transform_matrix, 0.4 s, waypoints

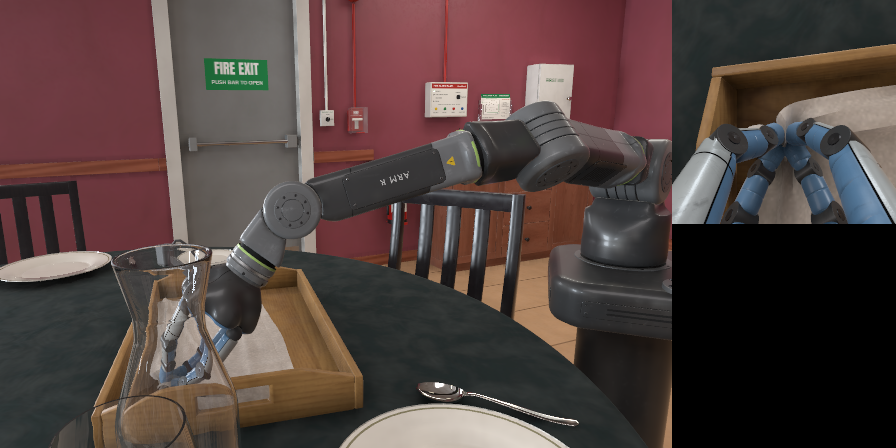R 580 611 49, 47 43 -77, -10 -84 -53, 3, tips 0 -10 147, 11 1 147, 2 9 147, -10 1 148. Camera 172 1019 347, 39 -90 -21, -92 -40 -2
matrix: 0.876 -0.103 0.472 0.580 -0.331 -0.839 0.431 0.611 0.352 -0.534 -0.769 0.049; gripper: 0.003; thumb: 0.000 -0.010 0.147; index: 0.011 0.001 0.147; middle: 0.002 0.009 0.147; ring: -0.010 0.001 0.148

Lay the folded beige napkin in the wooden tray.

matrix: 0.871 -0.097 0.481 0.586 -0.337 -0.831 0.442 0.620 0.357 -0.547 -0.757 0.039; gripper: 0.000; thumb: 0.000 0.013 0.132; index: -0.021 0.000 0.124; middle: 0.000 -0.022 0.124; ring: 0.023 0.000 0.124
